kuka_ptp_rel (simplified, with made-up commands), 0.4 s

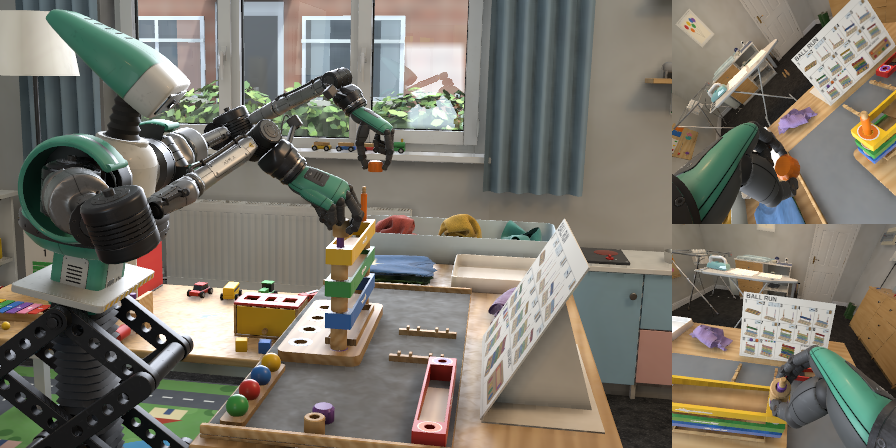R joints 95 55 -67 124 60 -77 93, 525 -96 271, 16 47 -87, 96 -26 4, 25, tips 15 26 124, 23 66 126, 6 66 125, -10 42 56, -22 42 51. L joints 134 72 -98 98 93 -76 16, 544 332 336, 0 0 -100, -98 19 0, 20, tips 15 -22 124, 15 -69 125, 6 -44 67, -10 -42 59, -21 -40 54. Torso joints 187. Base. Camera 731 -1541 549, -14 97 -19, 99 15 1

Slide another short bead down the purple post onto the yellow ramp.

R: PTP_REL {A1 -1.66, A2 0.65, A3 -0.67, A4 0.76, A5 -1.79, A6 1.25, A7 0.53}
R: GRIP(10.2)
L: GRIP(4.7)
